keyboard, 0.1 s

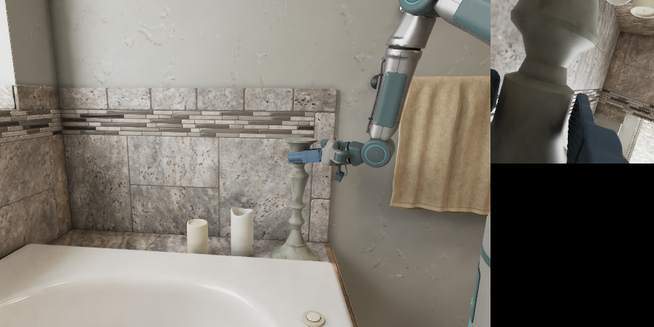R 146 169 963, -82 17 55, -55 0 -83, 65. Camera 461, 0 19 98, 100 -1 0

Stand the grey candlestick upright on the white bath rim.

> x40
